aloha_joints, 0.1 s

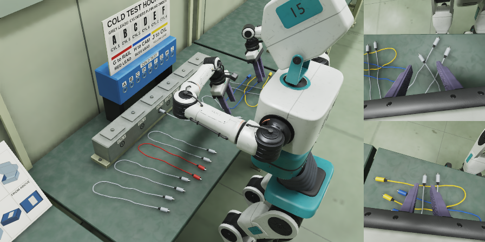R joints 73 74 -76 96 92 -112 -165, 329 -459 79, -42 -5 -91, -13 99 0, 32. L joints 90 2 -93 84 -69 73 90, 346 -137 100, -30 -29 -91, -24 95 -22, 67. Torso joints 306. Base. Camera -123 986 1103, 40 -61 -68, -83 -56 1
[1.578, 0.029, -1.627, 1.460, -1.201, 1.276, 1.570, 0.52, 1.275, 1.297, -1.326, 1.671, 1.598, -1.958, -2.888, 0.25, 0.306, 0.000, 0.000, 0.000]

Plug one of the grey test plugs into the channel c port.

[1.582, 0.016, -1.645, 1.441, -1.181, 1.259, 1.738, 0.52, 1.275, 1.297, -1.326, 1.671, 1.598, -1.958, -2.888, 0.25, 0.306, 0.000, 0.000, 0.000]
